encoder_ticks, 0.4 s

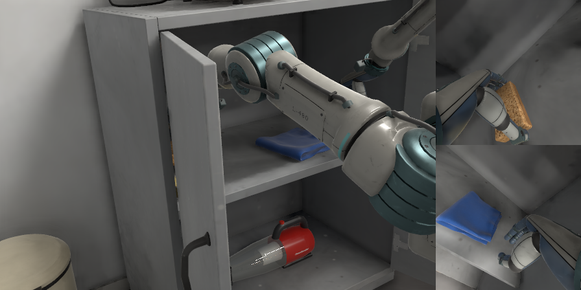R joints 161 14 -9 111 -25 -14 23, 566 -314 108, 0 1 -100, 98 -17 0, 30, tips 15 25 122, 21 70 123, 4 70 123, -12 70 120, -27 72 108. L joints 116 1 14 50 1 -26 -5, 778 100 63, 12 -4 -99, -95 28 -13, 93, tips 16 14 120, 21 -107 118, 3 -108 122, -13 -109 118, -29 -99 100. Torso joints 377. Camera -177 673 492, 76 -54 -36, -60 -80 -7
3879,2212,1944,3308,1759,1890,2310,30,15,25,122,21,70,123,4,70,123,-12,70,120,-27,72,108,3364,2059,2212,2620,2059,1749,1993,93,16,14,120,21,-107,118,3,-108,122,-13,-109,118,-29,-99,100,377

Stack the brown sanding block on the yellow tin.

3880,2211,1944,3309,1759,1890,2310,31,15,25,122,21,70,123,4,71,123,-12,70,120,-27,73,108,3599,1975,2081,3009,2071,1951,2122,91,14,-6,123,21,-92,122,4,-98,124,-12,-101,121,-29,-98,101,376
